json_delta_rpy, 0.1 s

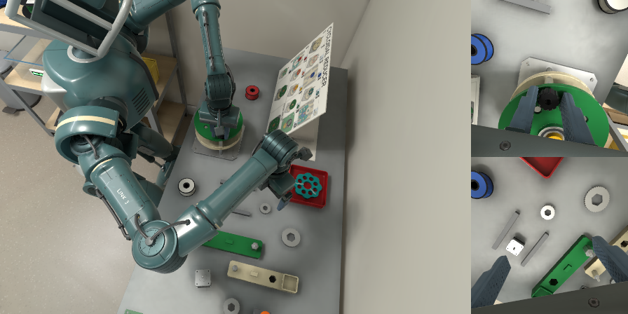R 462 -319 181, 0 0 -100, 54 -84 0, 106. L 349 -93 131, 0 0 -100, -96 28 0, 30. Base. Camera 330 -622 883, 7 50 -86, 100 -8 3

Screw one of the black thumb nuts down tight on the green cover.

{"left": {"position": {"x": 0.0, "y": 0.4, "z": 0.0}, "rotation": {"roll": 0.0, "pitch": 0.0, "yaw": 0.2}, "grip": 0.17}}
